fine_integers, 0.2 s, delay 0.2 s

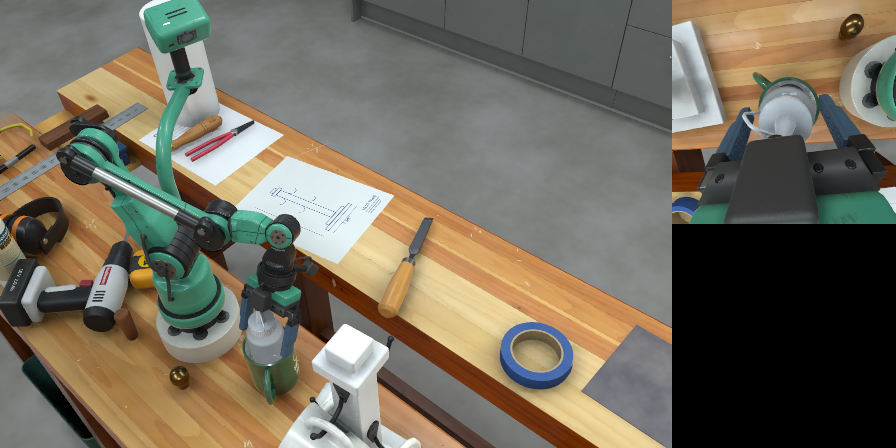R 137 -112 121, -27 -32 -91, -77 64 0, 76. Camera 300 -728 962, -4 71 -71, 100 -3 -9
13728,-11231,12100,11560,-24773,2525,7568

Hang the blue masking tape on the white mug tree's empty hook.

14398,-10708,13329,11599,-24899,2533,7568
